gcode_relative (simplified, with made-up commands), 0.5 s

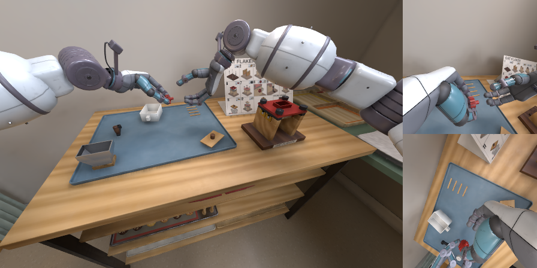R 803 -1 194, 0 95 -30, 16 -30 -94, 56, tips 21 20 153, 34 96 154, 9 96 154. L 787 79 176, 2 -73 -68, -100 -4 2, 16, tips 22 -32 153, 23 -81 154, 9 -56 78. Camera 264 -9 397, 78 -8 -62, -11 -99 0

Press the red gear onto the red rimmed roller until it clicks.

T1 G91 G1 X-3.2 Y18.6 Z-5.1 A2.1 B0.8 C-0.4 S56.1
T2 G91 G1 X11.8 Y3.2 Z2.1 A-5.4 B-1.4 C-2.2 S0.9
